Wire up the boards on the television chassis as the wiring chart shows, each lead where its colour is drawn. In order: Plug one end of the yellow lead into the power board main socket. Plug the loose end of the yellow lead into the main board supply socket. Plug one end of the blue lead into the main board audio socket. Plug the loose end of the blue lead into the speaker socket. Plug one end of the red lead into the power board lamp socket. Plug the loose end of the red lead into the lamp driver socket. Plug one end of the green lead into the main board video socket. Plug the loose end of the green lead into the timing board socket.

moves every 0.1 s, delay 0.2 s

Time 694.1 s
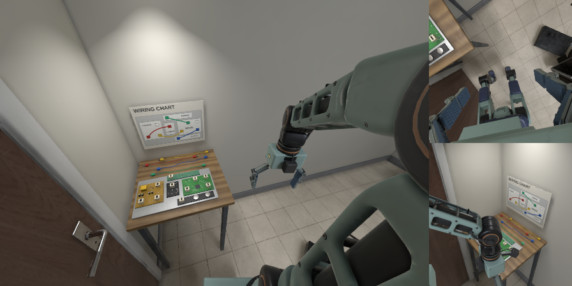C536 R554612337504600502600496499138e535502260

hold
B502502500
B506508500
B512515500
B517522500
B521527500
B524531500
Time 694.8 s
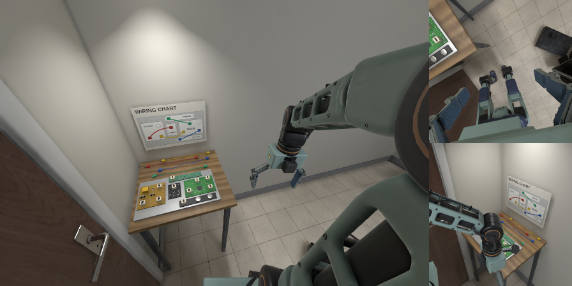C536 R554612337504600502600496499138e534502260

B525532500
B524531501
B523530501
B520526500
B516520500
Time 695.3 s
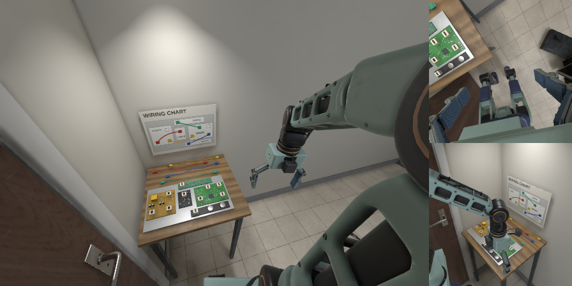C536 R554612337504600502600496499138e535502260

B510513500
B505506500
hold
hold
hold
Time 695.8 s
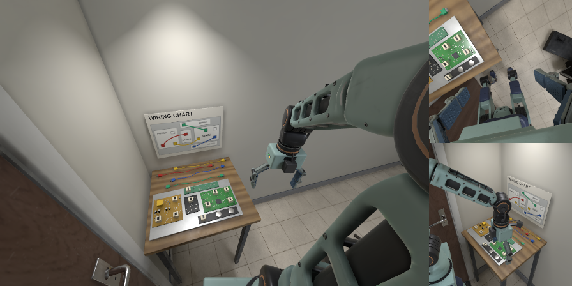C536 R554612337504600502600496499138e535502260

hold
hold
R499500501498497497460
R497500503496494495460
R495502509495490493460
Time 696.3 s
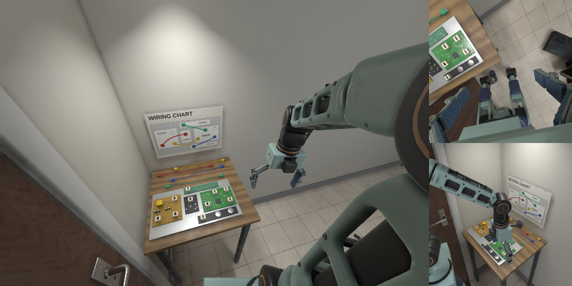C536 R554612337506600501600494501138e534502261

R494505514494487491460
R491507517493486490460
R488509521493486491460
R487511522494486492460
R486513524494485492460
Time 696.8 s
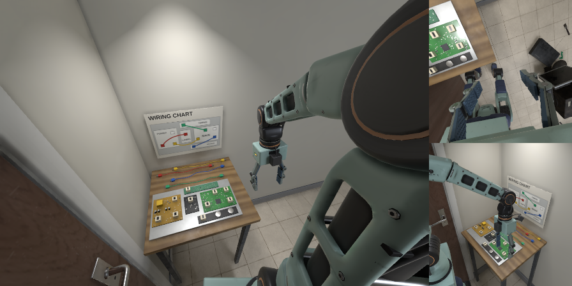C536 R549615344523597492595480525076e535503275

R486514524494485492473
R486516526494485492500
R487517526494485492500
R486517527494484493500
R486516527494484493500
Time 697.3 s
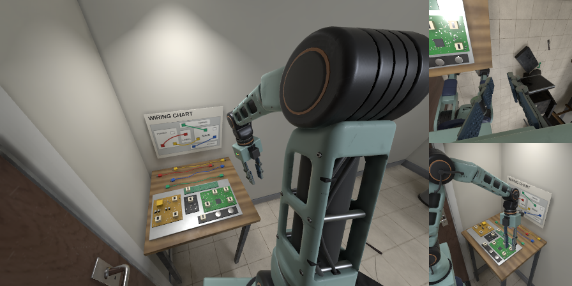C536 R542623358540591489579471554034e531510296

R485517527494484493500
R485518527495485493500
R485518527495484493500
R485518526495484492500
R486518527495484492500
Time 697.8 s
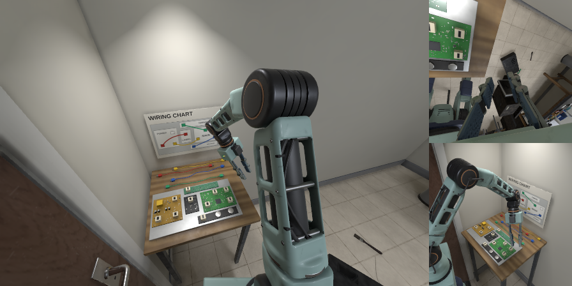C536 R534633372554584493556470578034e523522314

R486518528495484493500
R485518530495484493500
R485519531496484492500
R486519531496484492500
R486519532496484492500
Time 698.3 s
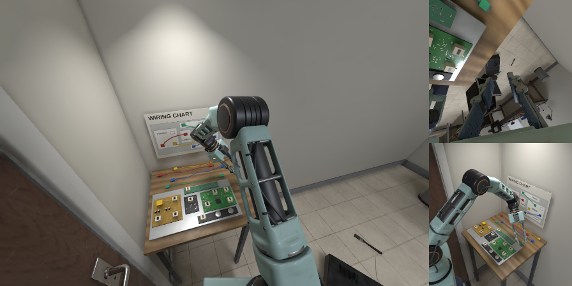C536 R526643388567574503526473593034e512538327

R485519533496484492500
R485518534496484491500
R485517535497484491500
R485518537497484491500
R483519539497484491500
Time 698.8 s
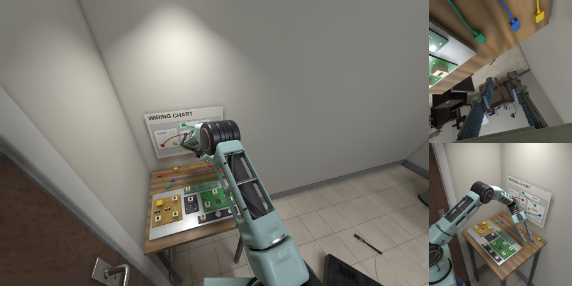C536 R518653406575563517494480598034e501559335

R484518539497484491500
R485517538498484491500
R486516537498484490500
R489515534498484490500
R493512524499486492500
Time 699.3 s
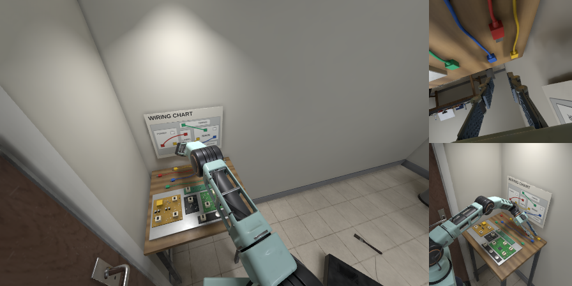C536 R510663427578551535464491593034e492587338

R497507515500490494500
R499503507500494497500
hold
R500499501
R500500501500500500500
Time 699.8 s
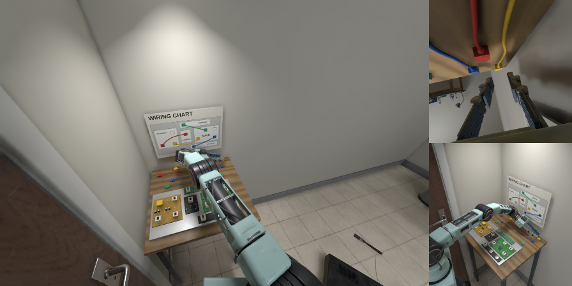C536 R508667434577544546449497586034e490594337

hold
R500500500
hold
hold
R504507502499499503500
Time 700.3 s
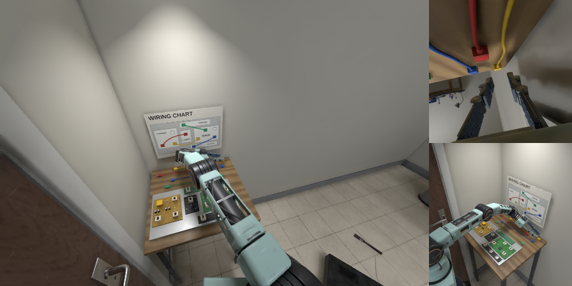C536 R508666434577544546449497586034e490595337

R508513504497498505500
R509515504497498505500
R507514504498498504500
R504509502
hold
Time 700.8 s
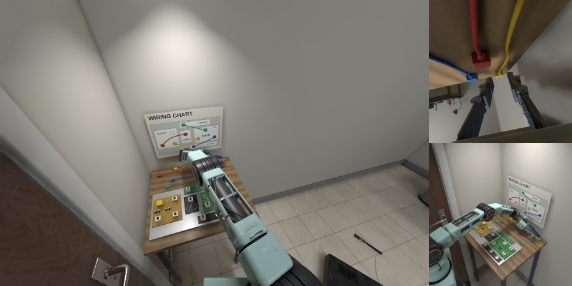C536 R511672436572551547447497585034e493593339

hold
hold
R500500500500500500466
hold
hold
hold
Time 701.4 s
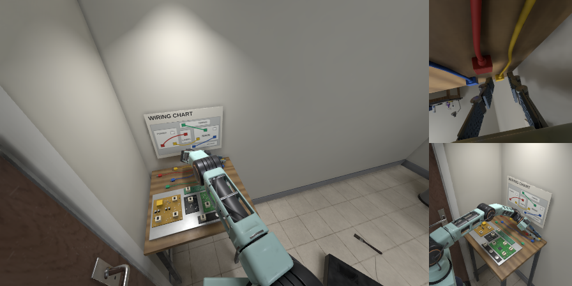C536 R512673436572551547447497585029e494593339

hold
hold
R500495498499499503500
R500488492498498507500
R500480481497498511500e517435499
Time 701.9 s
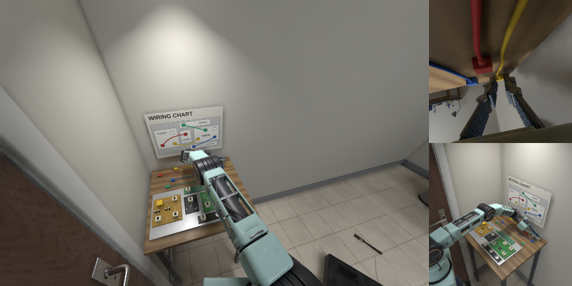C536 R512673436572552547447497585017e494590339

R498474469495498515500e523422493
R495473460494498517500e526423486
R492476454493499517500
R490480452492500518500
R486485454492501518500
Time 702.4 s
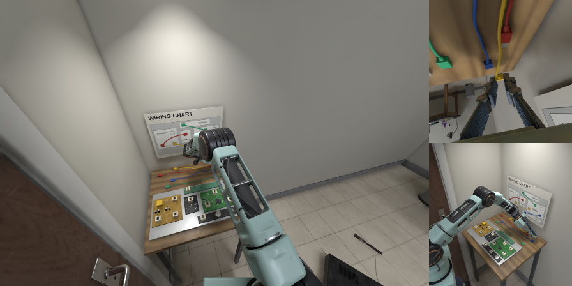C536 R510661421554570547444488582017e506551333

R483488456493501518500
R479491457493501518500
R477494457492502518500
R475497459492502518500
R472499460492502518500
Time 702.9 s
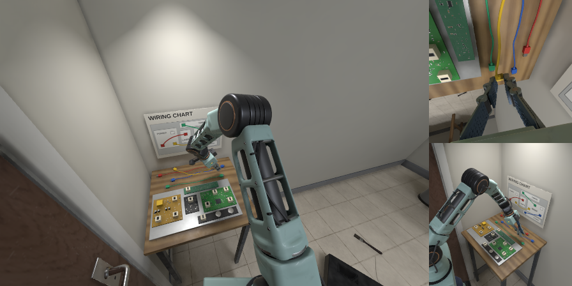C536 R501654396527589537450480584017e519529321

R470500459492502518500
R468501459493502517500
R465502458492502518500
R464503459492501518500
R463504459492502518500
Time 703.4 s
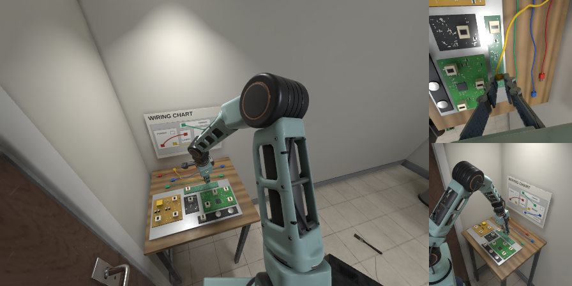C536 R485653373497597525460476588017e528522314

R463504459492502517500
R462505459492502517500
R464506460491502518500
R468506462491501518500
R475505470491501516500
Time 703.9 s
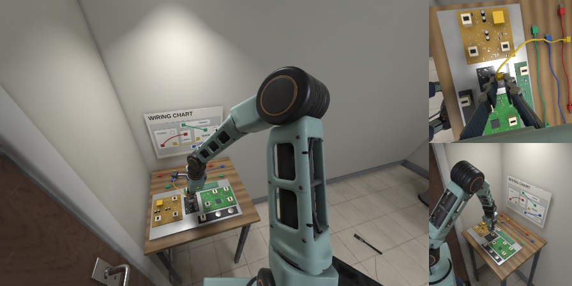C536 R465655350468594512471478593017e536522315

R484506481492501514500
R492506492494500510500
R497503498497500505500
hold
hold
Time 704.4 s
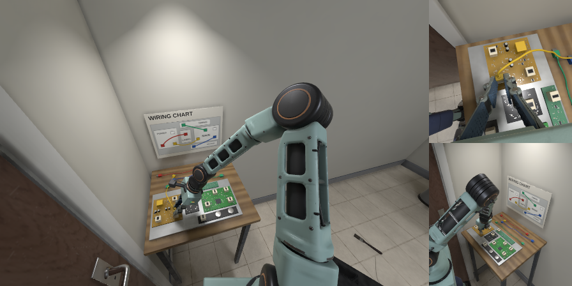C536 R456658338447585501476484596017e548532324

hold
R500501501494500499500
R500502501488501498500
R500504501491500498500
R500507500
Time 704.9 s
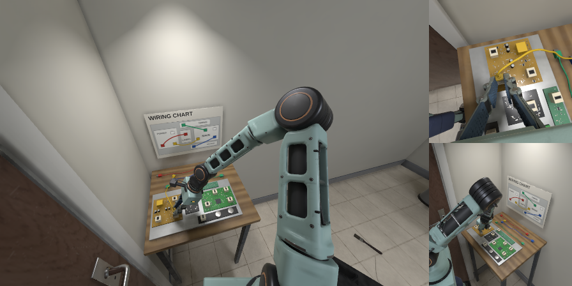C536 R456658338448585496477490597017e551536327

R499510500500500500500
R500511501
R499512501
R498514501
R498511501
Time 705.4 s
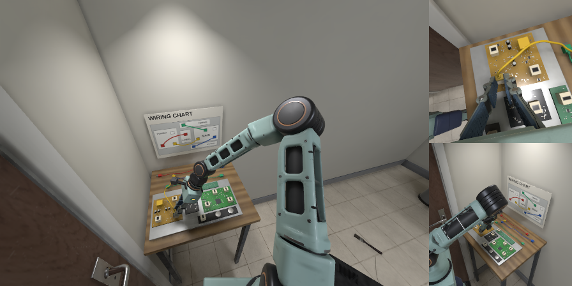C536 R456662338448585491477496597017e550540330

R499509501
R499505501
R500501501
R500500501
hold
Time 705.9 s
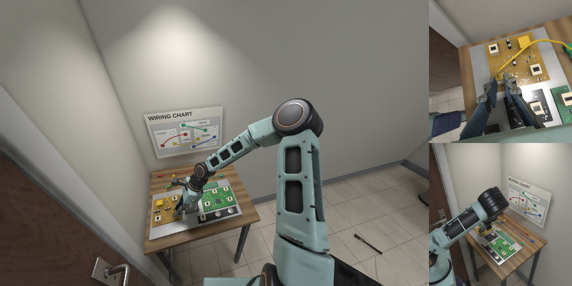C536 R456662338448585491477496597017e550540330

hold
R500500501500500500517
hold
hold
hold
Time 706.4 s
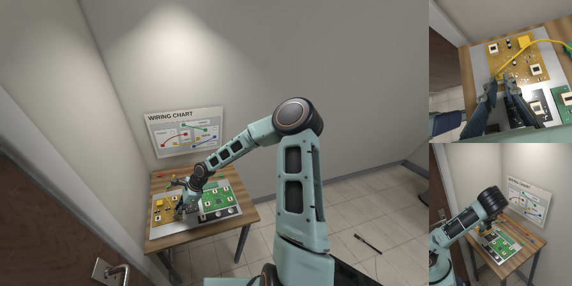C536 R456662338448585491477496597019e550540330

hold
hold
R502494500
R506484501
R509477502501500499500
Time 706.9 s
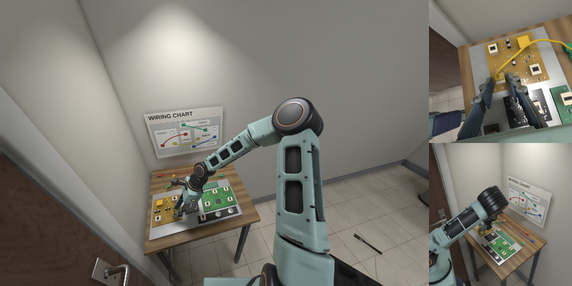C536 R456661338448585491477496597034e551540329

R509475502502498498500
R507476503504495495500
R504481508507492492500
R499484513509490491500
R498488518510489490500
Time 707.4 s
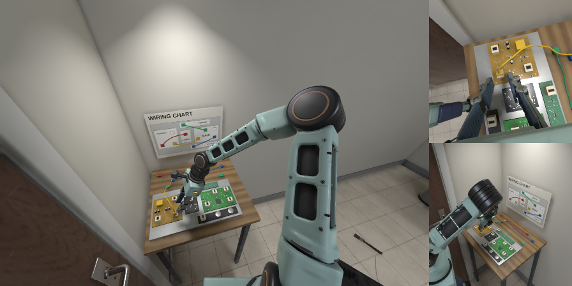C536 R460649341455589494469491595034e551529320

R497490522511489490500
R494493524511489491500
R493495526511489490500e476499502
R491498526510490490500
R489501526510490491500
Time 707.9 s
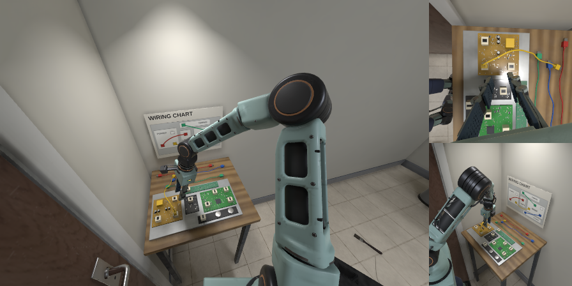C536 R458644353473596505448481583034e538525318

R488503526511489491500
R487504527511489490500
R485505527511489490500
R483507527512489490500
R484507527512489490500
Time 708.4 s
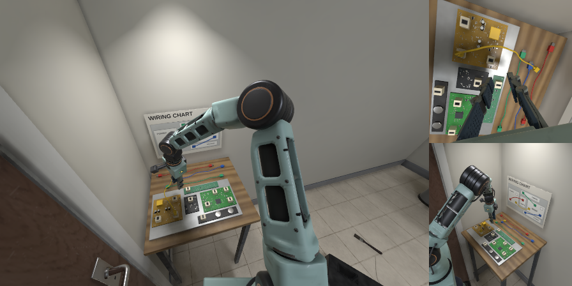C536 R452646367488597519428478566034e522530322

R483508527511489491500
R483511526511490491500
R483512525511490490500
R482512524512489490500
R485513523512489491500
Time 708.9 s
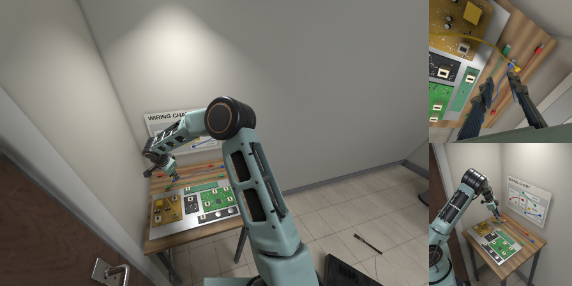C536 R443651382500593537413482545034e505539325

R487515522512489491500
R489516520511490491500
R491518518512490491500
R495517514511490492500
R498514508509492494500
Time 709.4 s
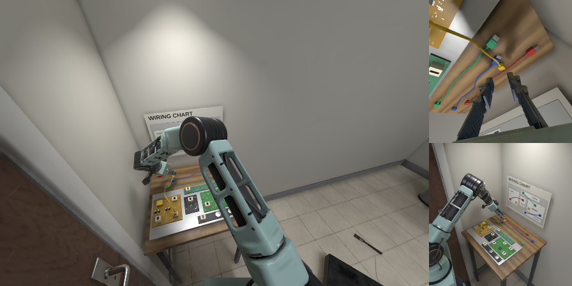C536 R436659394507582557403492524034e490549324

R500509504506495497500
hold
hold
hold
R501501500
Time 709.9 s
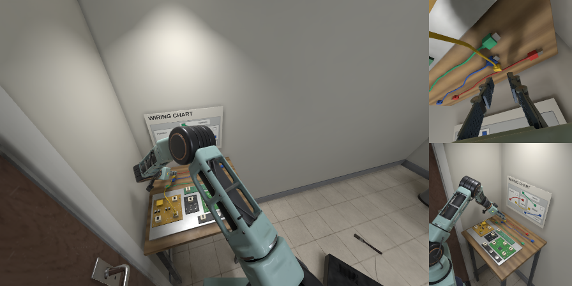C536 R435663397507576565401495515034e486552323

hold
R501502500500498499500
R501504499500496500500
R502508499499495500500e507500505
R502512501499495500500
R501515504499496500500
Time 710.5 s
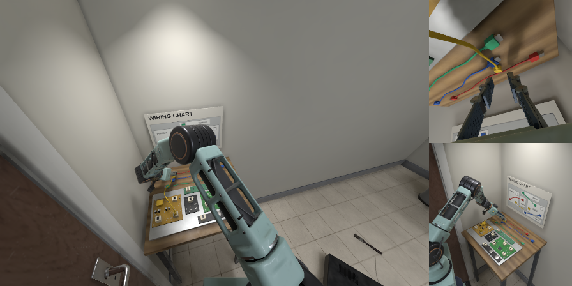C536 R436665397504576565401496511034e487552324

R500514504
R501510504
hold
hold
hold
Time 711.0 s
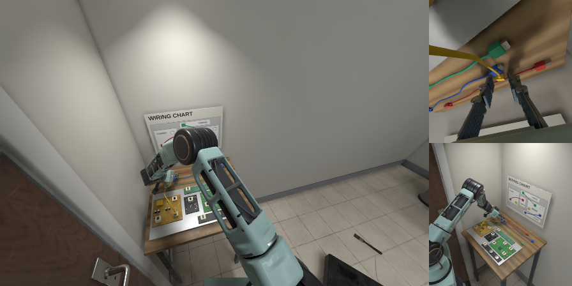C536 R437672398502577564400496507034e487556326

hold
R500500500500500500466
hold
hold
hold
hold
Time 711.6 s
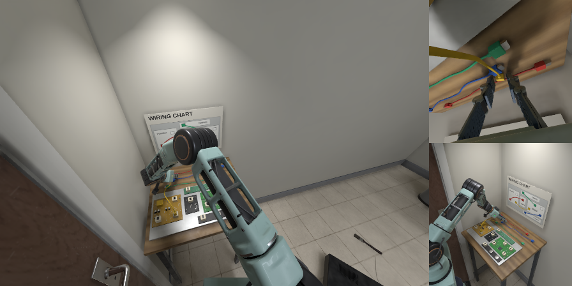C536 R436671398502577564400496507018e487556326

hold
R500497500499501502500
R501491499496503503500
R506486497492506505500
R512483494488509507500
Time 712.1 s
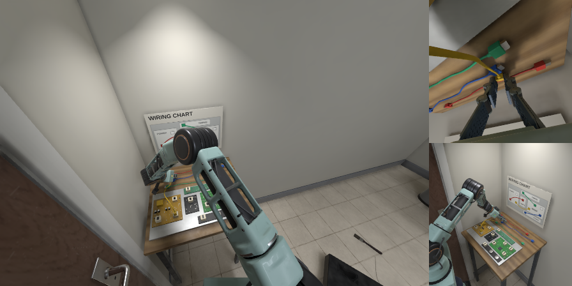C536 R437670398501578563401494508017e489554326

R517482489487510508500
R521483486487510509500
R524485483487511509500
R526488482487511509500
R526490481487511509500
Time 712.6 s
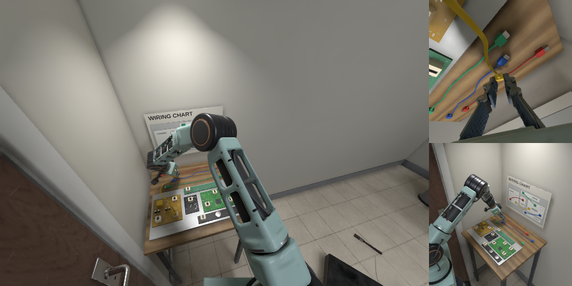C536 R445661393498589546405484527017e505543328

R527492481487511509500
R528493479487511509500
R527495478487511508500
R527496478488511508500
R527497478488511509500
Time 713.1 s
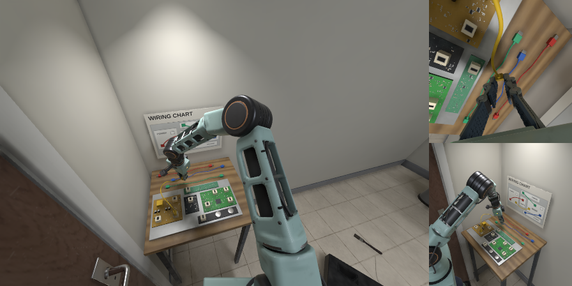C536 R459656382489596525417477551017e525535328

R528497477487511509500e544498498
R528498477487510509500e544502498
R528500477487511509500e544503496
R527500477487511509500
R526501477487511509500
